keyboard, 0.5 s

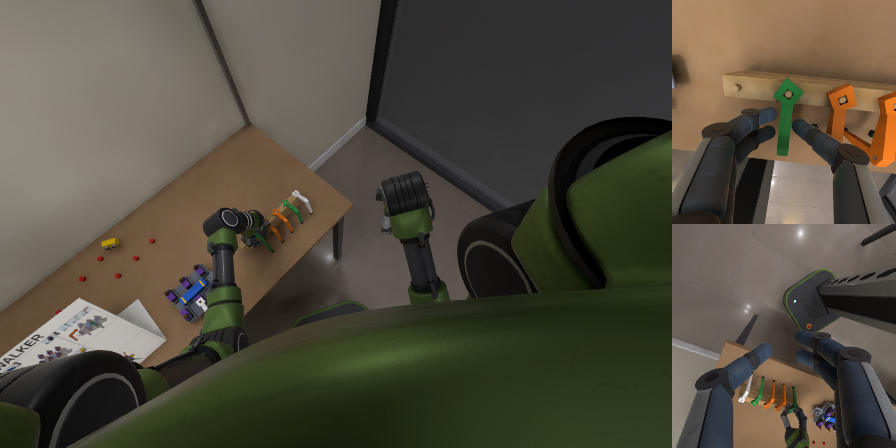R 144 687 290, 2 99 -13, -15 -12 -98, 25, tips 0 -22 146, 12 21 147, -12 21 147. L -276 922 326, -3 100 -4, 67 5 74, 17, tips 0 18 145, 12 -16 147, -12 -17 147. Base. Camera 1006, 0 93 38, 100 0 0

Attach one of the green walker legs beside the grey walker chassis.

L> d1 f1 x17 thumb 0 -1 0 index 0 4 -1 middle 0 8 0
